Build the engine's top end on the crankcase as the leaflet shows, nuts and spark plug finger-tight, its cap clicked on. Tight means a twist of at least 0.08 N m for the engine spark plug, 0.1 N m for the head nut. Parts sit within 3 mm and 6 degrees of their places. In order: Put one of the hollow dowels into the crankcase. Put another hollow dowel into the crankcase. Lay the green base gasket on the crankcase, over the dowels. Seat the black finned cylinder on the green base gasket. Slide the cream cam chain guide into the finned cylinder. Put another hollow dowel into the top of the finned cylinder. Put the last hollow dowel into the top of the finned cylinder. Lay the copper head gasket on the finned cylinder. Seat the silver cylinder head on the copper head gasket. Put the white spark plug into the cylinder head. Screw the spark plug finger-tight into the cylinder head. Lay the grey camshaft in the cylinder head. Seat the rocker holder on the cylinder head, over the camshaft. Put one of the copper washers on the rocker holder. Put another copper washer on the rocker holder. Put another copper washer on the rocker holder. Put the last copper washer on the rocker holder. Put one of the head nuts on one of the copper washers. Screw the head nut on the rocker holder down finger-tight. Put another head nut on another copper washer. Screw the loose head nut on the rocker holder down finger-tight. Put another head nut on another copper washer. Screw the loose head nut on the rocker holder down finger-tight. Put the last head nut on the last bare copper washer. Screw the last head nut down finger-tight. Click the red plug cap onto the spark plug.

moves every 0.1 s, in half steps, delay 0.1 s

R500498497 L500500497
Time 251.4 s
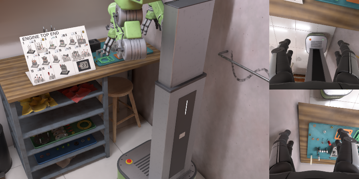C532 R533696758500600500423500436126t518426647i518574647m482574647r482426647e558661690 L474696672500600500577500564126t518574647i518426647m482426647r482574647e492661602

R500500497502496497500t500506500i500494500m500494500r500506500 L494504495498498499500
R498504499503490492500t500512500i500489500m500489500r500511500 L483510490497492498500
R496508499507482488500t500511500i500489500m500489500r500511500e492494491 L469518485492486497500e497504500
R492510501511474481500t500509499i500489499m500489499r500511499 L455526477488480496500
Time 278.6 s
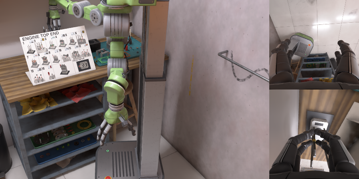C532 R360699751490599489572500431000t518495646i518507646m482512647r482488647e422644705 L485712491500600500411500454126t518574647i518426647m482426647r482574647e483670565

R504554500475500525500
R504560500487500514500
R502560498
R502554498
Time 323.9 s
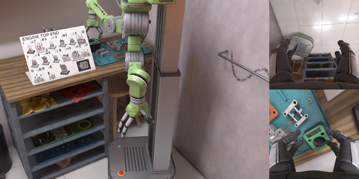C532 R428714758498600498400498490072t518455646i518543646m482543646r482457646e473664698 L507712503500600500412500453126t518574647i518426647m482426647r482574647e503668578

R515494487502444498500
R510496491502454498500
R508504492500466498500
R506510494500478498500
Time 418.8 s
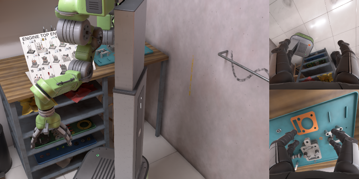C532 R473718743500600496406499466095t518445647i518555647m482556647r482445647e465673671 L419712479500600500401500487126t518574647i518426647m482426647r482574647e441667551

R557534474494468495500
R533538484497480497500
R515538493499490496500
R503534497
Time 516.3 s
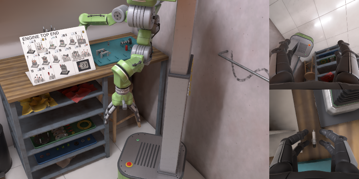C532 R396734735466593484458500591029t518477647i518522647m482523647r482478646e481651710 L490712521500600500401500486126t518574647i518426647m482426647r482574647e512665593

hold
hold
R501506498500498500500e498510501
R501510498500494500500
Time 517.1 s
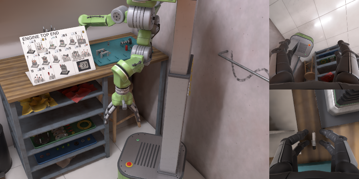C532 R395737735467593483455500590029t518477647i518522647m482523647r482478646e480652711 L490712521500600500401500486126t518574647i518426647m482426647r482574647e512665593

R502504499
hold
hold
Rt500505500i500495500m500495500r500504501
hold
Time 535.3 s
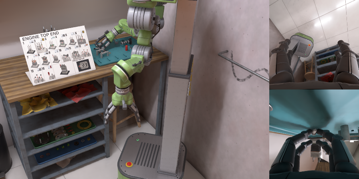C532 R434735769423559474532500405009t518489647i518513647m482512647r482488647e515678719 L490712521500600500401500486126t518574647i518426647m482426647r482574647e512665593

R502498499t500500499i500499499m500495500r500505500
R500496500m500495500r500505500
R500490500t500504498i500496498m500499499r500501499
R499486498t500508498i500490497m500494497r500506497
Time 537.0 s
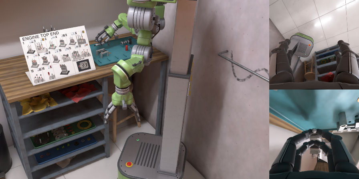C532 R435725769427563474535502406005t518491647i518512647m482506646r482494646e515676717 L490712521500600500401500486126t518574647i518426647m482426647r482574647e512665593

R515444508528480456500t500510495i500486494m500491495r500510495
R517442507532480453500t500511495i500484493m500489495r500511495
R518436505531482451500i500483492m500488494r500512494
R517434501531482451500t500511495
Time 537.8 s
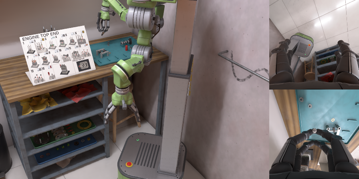C532 R443702772487599499562508422004t518491647i518511647m482506645r482494645e502660717 L490712521500600500401500486126t518574647i518426647m482426647r482574647e512665593

R518448499528482456500
R516452499524486463500e471470481
R513462500519490473500
R508472500513492481500
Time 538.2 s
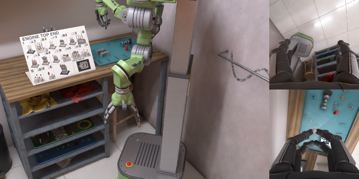C532 R448691772516597520572502431004t518491647i518511647m482506645r482494645e495653714 L490712521500600500401500486126t518574647i518426647m482426647r482574647e512665593

R506486500507496489500
hold
hold
hold
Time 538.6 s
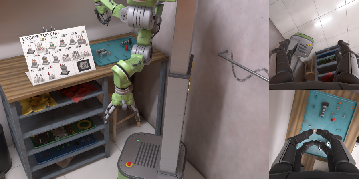C532 R449687773524593527575500434004t518491647i518511647m482506645r482494645e493652712 L490712521500600500401500486126t518574647i518426647m482426647r482574647e512665593

hold
B501500501
B507504509
B517510524
B530517540
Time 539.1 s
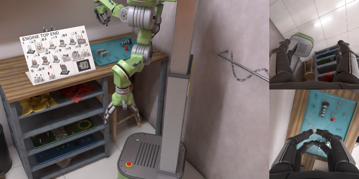C532 R447687772523594527575500434004t518491647i518511647m482506645r482494645e491652712 L491711521500600500401500485126t518574647i518426647m482426647r482574647e511665593

R489500490501500498500 B540523553
B546527562
B548529566
B547528563
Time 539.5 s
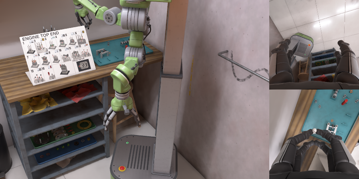C532 R410688751520593530584500446004t518491647i518511647m482506645r482494645e463652698 L490712509500600500404500471126t518574647i518426647m482426647r482574647e500665583

B542525556
B533520545
B521513530
B509505513
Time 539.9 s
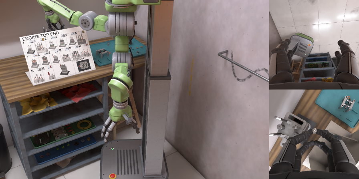C532 R371687720515593533592499461004t518491647i518511647m482506645r482494645e434652677 L490712494500600500410500456126t518574647i518426647m482426647r482574647e489665570

hold
hold
hold
hold
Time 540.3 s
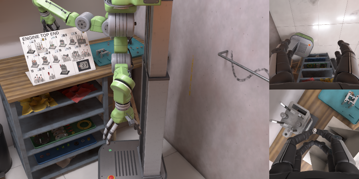C532 R368687716514593533593500463004t518491647i518511647m482506645r482494645e430652674 L492712493500600500412500453126t518574647i518426647m482426647r482574647e488665569

hold
hold
hold
hold
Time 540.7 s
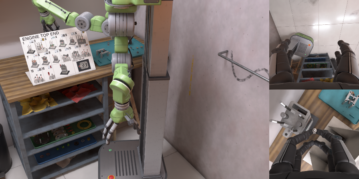C532 R367688716514593533593500463004t518491647i518511647m482506645r482494645e429652674 L491712493500600500412500453126t518574647i518426647m482426647r482574647e488665568

hold
hold
R491500490502500498500
R477500479504500498500e482482491 Le500502500
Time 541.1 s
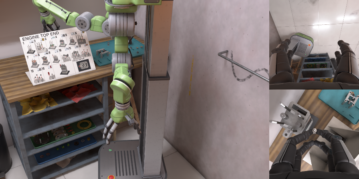C532 R368687716514593533593500463004t518491647i518511647m482506645r482494645e430652674 L492712493500600500411500453126t518574647i518426647m482426647r482574647e488665568

R466500468506502496500
R458502466508502496500
R451502482
R448500501504500500500
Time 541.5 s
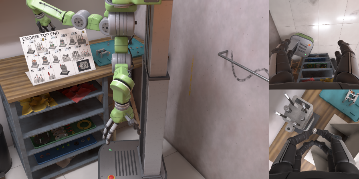C532 R361688711517591537592499462004t518491647i518511647m482506645r482494645e424648671 L491712493500600500411500453126t518574647i518426647m482426647r482574647e488665568

R449498513
R455498518
R459498518
R463498518
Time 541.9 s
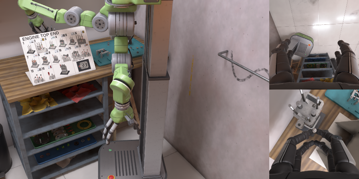C532 R350688713518591538592498461004t518491647i518511647m482506645r482494645e414643673 L491712493500600500411500453126t518574647i518426647m482426647r482574647e488665568

R469496514
R475496511
R488498505
hold
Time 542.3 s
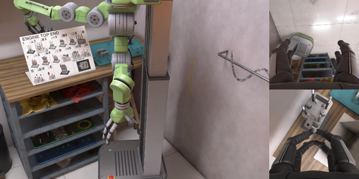C532 R343688716518591538592498461004t518491647i518511647m482506645r482494645e407638675 L491712493500600500411500453126t518574647i518426647m482426647r482574647e488665568

hold
hold
hold
hold
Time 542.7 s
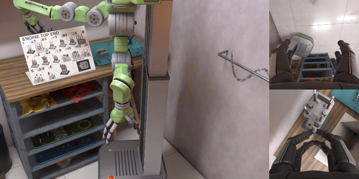C532 R342688716517591538592499462004t518491647i518511647m482506645r482494645e407638675 L491712493500600500411500453126t518574647i518426647m482426647r482574647e488665568

hold
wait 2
R501498514
R499498526
R496498530502502500500
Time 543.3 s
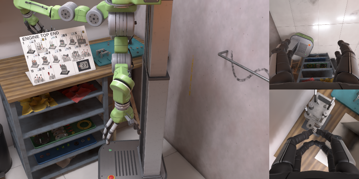C532 R342688718517591539592499461004t518491647i518511647m482506645r482494645e407638676 L491712493500600500411500453126t518574647i518426647m482426647r482574647e488665568

R499500526
R499500520
R499502514
R502504508
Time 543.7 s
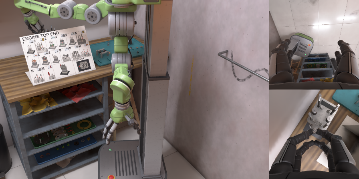C532 R341689723518590539592499461004t518491647i518511647m482506645r482494645e405636679 L491712493500600500411500453126t518574647i518426647m482426647r482574647e488665568

R502504504
R502506500
R502506498
R504508498
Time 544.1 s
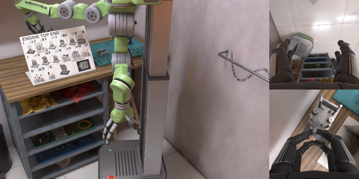C532 R341690724517590539592499461004t518491647i518511647m482506645r482494645e404636679 L491712493500600500411500453126t518574647i518426647m482426647r482574647e488665568

R504510498
R504512498
R504516500
hold
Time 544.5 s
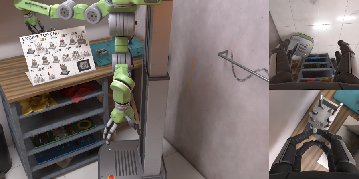C532 R341691723517590540592500461004t519492646i518511647m482506645r482494645e404637679 L492712493500600500412500453126t518574647i518426647m482426647r482574647e488665568

R504514502498500500500
hold
hold
hold
hold
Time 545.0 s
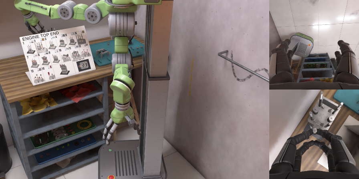C532 R340691723517590540592500461004t519492646i518511647m482506645r482494645e404637679 L492712493500600500411500453126t518574647i518426647m482426647r482574647e488665568

hold
R504504502
R504498504
R504496504496500498500
R504494502494500498500
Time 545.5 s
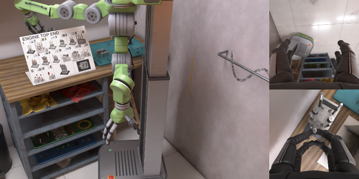C532 R341691724517590539592500461004t519492646i518511647m482506645r482494645e404637679 L491712493500600500411500453126t518574647i518426647m482426647r482574647e488665568

R502494500494500496500
R502494500494500496500
R502494500496500496500
R502496498
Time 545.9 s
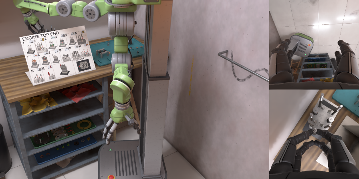C532 R341690724520591536592495461004t518492646i518511647m482506645r482494645e403633681 L491712493500600500411500453126t518574647i518426647m482426647r482574647e488665568

hold
hold
hold
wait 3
R504500498502500502500
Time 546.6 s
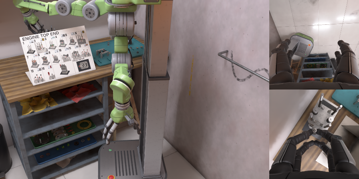C532 R340690724521591535592494461004t518492646i518511647m482506645r482494645e402632681 L491712493500600500411500453126t518574647i518426647m482426647r482574647e488665568

R504502498504500502500
R502504498
R502502498
R502504498
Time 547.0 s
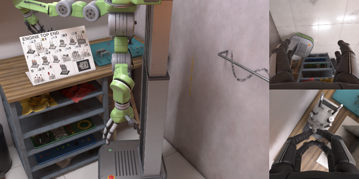C532 R340691724520591537592496461004t518492646i518511647m482506645r482494645e403633680 L491712493500600500411500453126t518574647i518426647m482426647r482574647e488665568

R504506498
R504508500
R504512500
R504514500
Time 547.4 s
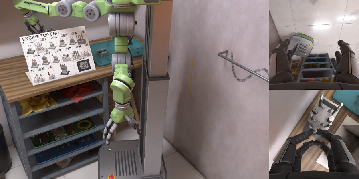C532 R340691724520591538592496461004t519492646i518511647m482506645r482494645e402633680 L491712493500600500412500453126t518574647i518426647m482426647r482574647e488665568

R502498500500500500500
hold
hold
hold
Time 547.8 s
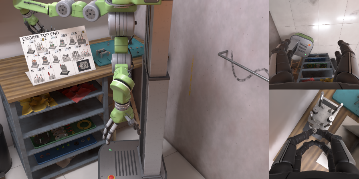C532 R340691724520590538592496461004t518491646i518511647m482506645r482494645e402633680 L491712493500600500411500453126t518574647i518426647m482426647r482574647e488665568

hold
hold
R504496500
R504496502
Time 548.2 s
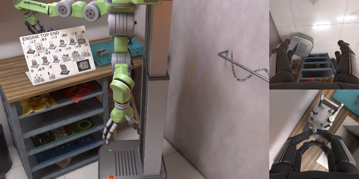C532 R340691724520591538592496461004t518491646i518511647m482506645r482494645e403633680 L491712493500600500411500453126t518574647i518426647m482426647r482574647e488665568

R504498502
R504500500
Ri500482492
R502500498
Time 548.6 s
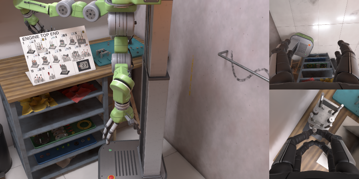C532 R340691724520591537592496461004t518491646i518511647m482506645r482494645e403634680 L491712493500600500411500453126t518574647i518426647m482426647r482574647e488665568

hold
R502500498
R504500498
hold
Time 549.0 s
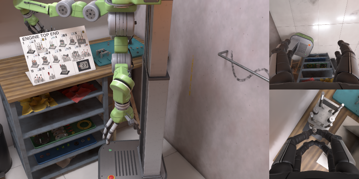C532 R340692724520591537592496461004t518491646i518511647m482506645r482494645e403634680 L491712493500600500411500453126t518574647i518426647m482426647r482574647e488665568

R504500500
hold
R502500500
R502500500
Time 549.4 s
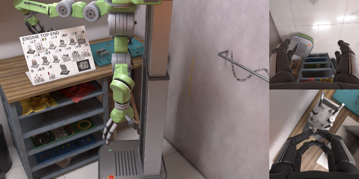C532 R340692724520591537592496461004t518491646i518511647m482506645r482494645e403634680 L491712493500600500411500453126t518574647i518426647m482426647r482574647e488665568

R502502498
R504502498
R504504498
R504504500
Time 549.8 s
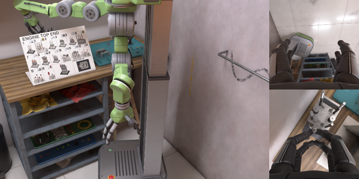C532 R340693724520591538592496461004t518491647i518511647m482506645r482494645e403634680 L491712493500600500411500453126t518574647i518426647m482426647r482574647e488665568

R504504500
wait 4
R502498500500500500500
hold
hold
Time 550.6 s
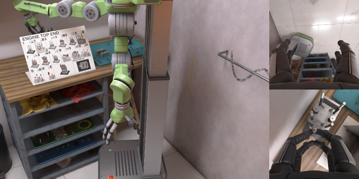C532 R340693724520590538592496461004t518491646i518511647m482506645r482494645e402634680 L491712493500600500411500453126t518574647i518426647m482426647r482574647e488665568

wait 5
Rt500507497i500487495m500492496r500509496
Rt500502499i500496499m500497499r500503499
Rt500499500i500501500m500501500r500499500
Rt500499500i500501500m500501500r500498500
Rt500498500i500502500m500502500r500498500
Rt500498500i500502500m500502500r500498500
Rt500493500i500506499m500507500r500493500
Rt500494500i500505499m500507501r500493501
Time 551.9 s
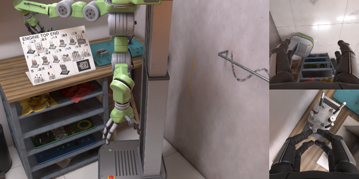C532 R340693724520590538592496461010t518488647i518515647m482508645r482491646e402634680 L491712493500600500411500453126t518574647i518426647m482426647r482574647e488665568

Ri500502500m500507501r500493501
hold
Ri500499500
R504496498
R506496498496496500500m500501500r500499500
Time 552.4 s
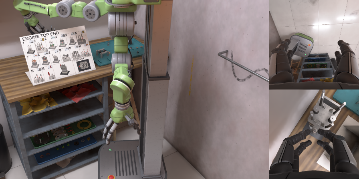C532 R340693724520590538592496461019t518483647i518518647m482516646r482484646e402634680 L491712493500600500411500453126t518574647i518426647m482426647r482574647e488665568

R510492499486480501500
R512488501476464505500
R514486501472456505500
R514486503470456504500
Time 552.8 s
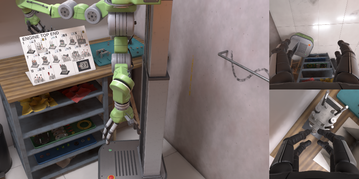C532 R341692724514594532597495474018t518483647i518517647m482517646r482483646e407638681 L491712493500600500411500453126t518574647i518426647m482426647r482574647e488665568

R514488503470456504500
R512488505470456504500
R512488505470454502500
R512488505472460503500
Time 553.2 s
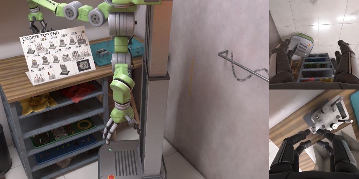C532 R343689724503599513600496508017t518483647i518516646m482517646r482483647e412639687 L491712493500600500412500453126t518574647i518426647m482426647r482574647e488665568

R508492502482476503500
R504496500494492502500
hold
hold
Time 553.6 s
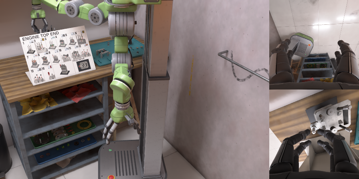C532 R344688725500600500596500528018t518483647i518517647m482517646r482483647e413638691 L491712493500600500411500453126t518574647i518426647m482426647r482574647e488665568

hold
hold
Rt500501500i500499500
Rt500505500i500495500m500496500r500505500
hold
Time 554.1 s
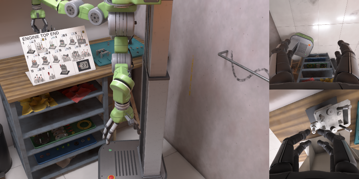C532 R344688724500600501596500528018t518483647i518517647m482517646r482483647e413638691 L491712493500600500411500453126t518574647i518426647m482426647r482574647e488665568

Rt500505500i500495500m500496500r500505500
Rt500505500i500495500m500495500r500505500
Rt500501500i500495500r500505500
Ri500499500m500495500r500505500
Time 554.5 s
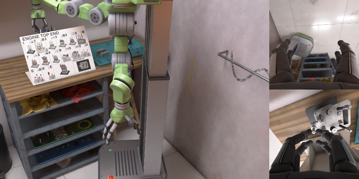C532 R344688724500600501596500527008t518488647i518512647m482512646r482488647e413638691 L491712493500600500411500453126t518574647i518426647m482426647r482574647e488665568

Ri500500499m500495500r500505500
Rt500500499m500495500r500505500
R498500498500528500500t500503499i500496499m500499500r500501500
R490500498500574500500t500509496i500487495m500491495r500509495
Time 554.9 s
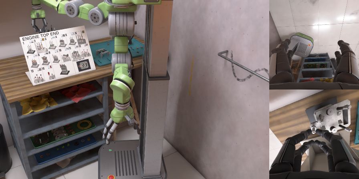C532 R344688724500600501596500527009t518487647i518512647m482508647r482493647e413638691 L491712493500600500411500453126t518574647i518426647m482426647r482574647e488665568

R486498499500606500500t500515494i500479491m500483490r500518490
R486498503500614500500t500517492i500476488m500479488r500522487e488474505
R488498507500614502500e488482507
R489498511500616502500e488490507 Le500498500
